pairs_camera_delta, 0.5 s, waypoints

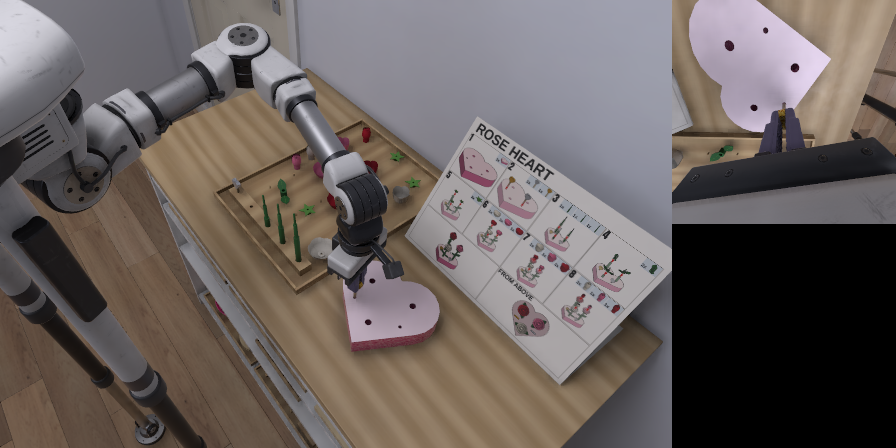R 37 108 912, 0 65 76, -61 60 -51, 7. Base. Camera 858, 0 -65 -76

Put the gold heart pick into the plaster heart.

position x=+1 y=+9 z=+10 rotation rx=+0.0 ry=+0.0 rz=+0.0 grip=-7 | base forward=+0 left=+0 turn_left=+0.0
